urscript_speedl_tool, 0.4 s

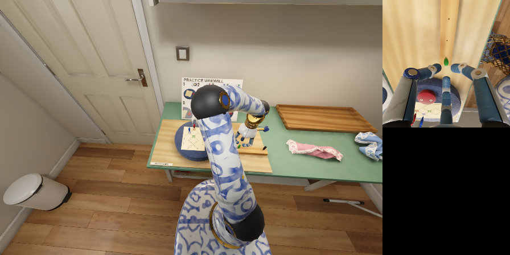R 285 622 410, 0 100 0, -50 0 -87, 23, tips 0 -20 147, 17 10 146, -17 10 147. Base. Head 0 50. Camera 1540, 0 77 64, 100 0 0

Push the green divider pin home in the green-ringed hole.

speedl(in_tool([0.002, -0.002, 0.009, 0.00, 0.00, 0.00]), a=5)
rq_move(213)
set_thumb([0.000, 0.000, 0.000])
set_index([0.000, 0.000, 0.000])
set_middle([0.000, 0.000, 0.000])
set_base([0.000, 0.000, 0.000])
set_head([0.00, 0.00])
